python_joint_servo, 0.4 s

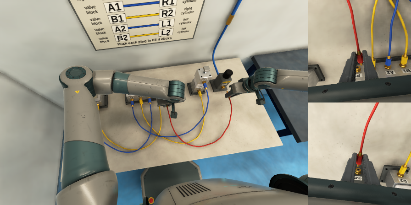R joints 87 67 -110 126 -116 68 -112, 498 -357 72, 19 0 -98, 4 100 1, 17. L joints 82 18 -103 119 65 -84 108, 493 12 76, 20 2 -98, -5 100 1, 17. Torso joints 803. Base. Camera 207 115 797, 39 -4 -92, -14 -99 -1
right.servo_j([1.521, 1.164, -1.922, 2.207, -2.024, 1.183, -1.946])
right.gripper.move(0.017)
left.servo_j([1.430, 0.309, -1.791, 2.075, 1.130, -1.474, 1.879])
left.gripper.move(0.017)
torso.move(0.803)
base.move(0.000, 0.000, 0.000)

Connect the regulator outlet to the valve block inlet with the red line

right.servo_j([1.488, 1.155, -1.938, 2.160, -2.055, 1.127, -2.006])
right.gripper.move(0.000)
left.servo_j([1.400, 0.285, -1.810, 2.014, 1.092, -1.432, 1.809])
left.gripper.move(0.000)
